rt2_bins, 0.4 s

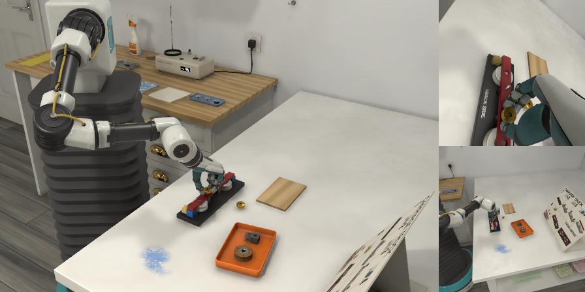R 380 -387 61, 0 0 -100, 83 56 0, 17, tips 15 31 124, 24 63 125, 5 63 125, -10 43 56, -22 42 51. Base. Camera 364 -1542 825, 4 88 -47, 100 -4 1

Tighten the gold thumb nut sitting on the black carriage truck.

0 128 128 128 128 128 72 248 128 129 128 128 127 128 128 128 128 128 128 128 128 128 128 128 128 128
